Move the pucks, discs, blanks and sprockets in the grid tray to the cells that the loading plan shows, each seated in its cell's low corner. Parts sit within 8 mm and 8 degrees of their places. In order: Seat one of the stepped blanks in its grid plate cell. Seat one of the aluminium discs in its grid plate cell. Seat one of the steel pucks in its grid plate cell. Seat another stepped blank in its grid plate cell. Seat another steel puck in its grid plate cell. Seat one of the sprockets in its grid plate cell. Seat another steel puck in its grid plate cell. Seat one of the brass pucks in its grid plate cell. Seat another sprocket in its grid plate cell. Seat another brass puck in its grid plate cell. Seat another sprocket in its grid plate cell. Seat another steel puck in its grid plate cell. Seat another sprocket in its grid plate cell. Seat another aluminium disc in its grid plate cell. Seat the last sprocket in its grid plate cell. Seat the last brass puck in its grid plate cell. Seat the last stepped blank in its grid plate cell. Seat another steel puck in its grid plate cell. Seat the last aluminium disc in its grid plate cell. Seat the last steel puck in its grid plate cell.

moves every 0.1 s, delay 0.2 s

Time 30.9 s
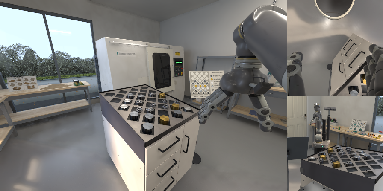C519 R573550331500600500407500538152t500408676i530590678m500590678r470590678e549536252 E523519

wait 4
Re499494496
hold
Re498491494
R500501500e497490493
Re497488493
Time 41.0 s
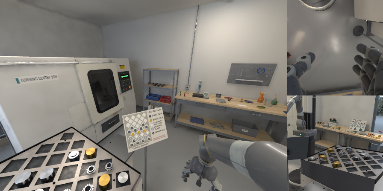C519 R570655345505599511426496567097t500439676i530559678m500559678r470559678e548536253 E523519

B502500508
B503500516
B505500523
R499500500 B507500530
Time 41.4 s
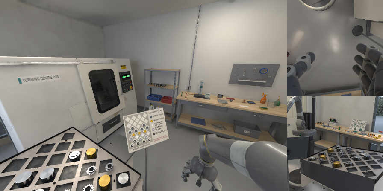C519 R570654346505599511426496567097t500439676i530559678m500559678r470559678e549536254 E523519

B509500537
B510500543
B512500549
B513500555
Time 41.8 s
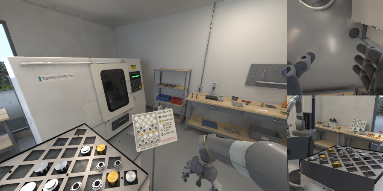C519 R570654346505599511426496567097t500439676i530559678m500559678r470559678e549536254 E523519

R499500500 B515501560
B516501565
B517501569
B518501572
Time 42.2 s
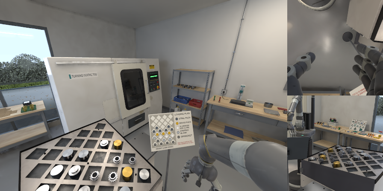C519 R569654346505599511426496567097t500439676i530559678m500559678r470559678e549536253 E523519

B518501576
R500500501 B519501579
B520501581
B520502583
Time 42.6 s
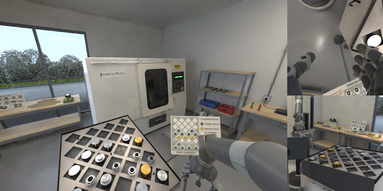C519 R569654346505599511426496567097t500439676i530559678m500559678r470559678e549536254 E523519

R500500500 B520502584
B520502583
B520502582
B520502581
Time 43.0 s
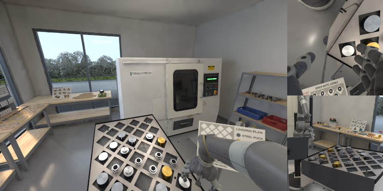C519 R569654346505599511426496567097t500439676i530559678m500559678r470559678e549536253 E523519

B520502579
B519502576
B518501573
B517501569
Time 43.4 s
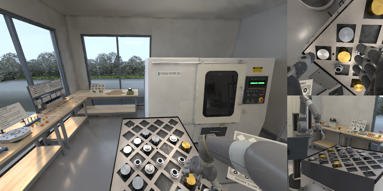C519 R569654346505599511426496567097t500439676i530559678m500559678r470559678e549536253 E523519

B516501566
B515501562
B514501557
B512501551
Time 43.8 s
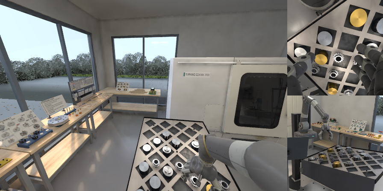C519 R569654346505599511426496567097t500439676i530559678m500559678r470559678e549536254 E523519

B511501544
R501500499 B510501538
B508501532
B506501525
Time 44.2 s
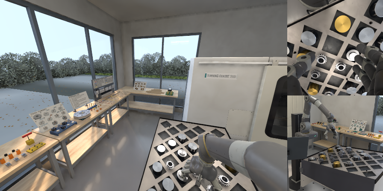C519 R569654346505599511426496567097t500439676i530559678m500559678r470559678e549536254 E523519

B504501518
B503501512
R501499500
hold
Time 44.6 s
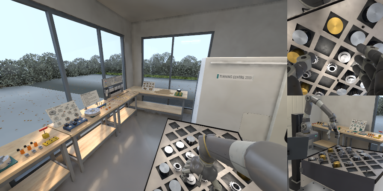C519 R570655346505599511426496567097t500439676i530559678m500559678r470559678e549536254 E523519

hold
hold
hold
B500500500 E498501
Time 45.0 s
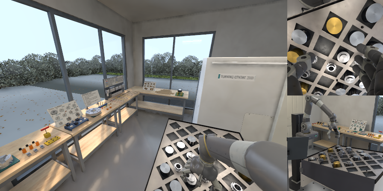C519 R570654346505599511426496567097t500439676i530559678m500559678r470559678e549536254 E523519

E483510
E454527
E420547
E391564
E375574
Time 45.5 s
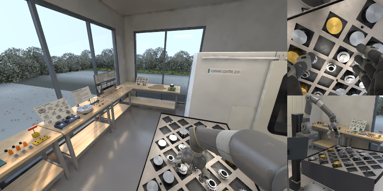C522 R556653353503599512419496559097t500439676i530559678m500559678r470559678e545535260 E516522

E373575
E388566
E416549
hold
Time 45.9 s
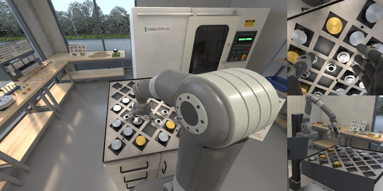C540 R484645367497599512401496510097t500439676i530559678m500559678r470559678e522527281 E486540

hold
hold
hold
hold
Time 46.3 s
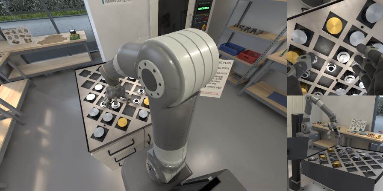C548 R454643362495599511401496488097t500439676i530559678m500559678r470559678e509525287 E473548

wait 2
R495509508501500500500
R489519516
R484529524502500500500
R481534528503500501500
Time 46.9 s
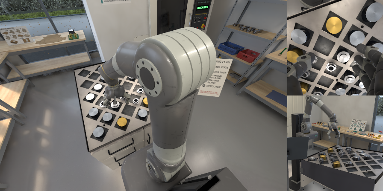C548 R452645365495599512401496487098t500439676i530559678m500559678r470559678e505526292 E473548

R480535529503500501500
R480535529503501501500
R480536530504501501500
R481534528504500501500
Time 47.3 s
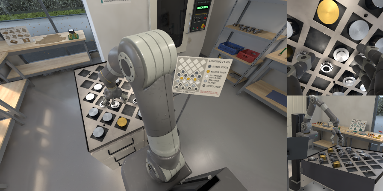C548 R445658375495599514401496488098t500439676i530559678m500559678r470559678e497530304 E473548

R485527522
R490518515503500501500
R495508508
hold
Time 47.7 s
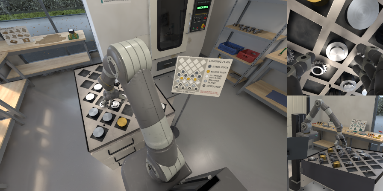C548 R436674388494598518401496488098t500439676i530559678m500559678r470559678e486540318 E473548

hold
R501500500
R500503500t500505500i500496500m500496500r500496500
R499516502t500513500i500488500m500488500r500488500
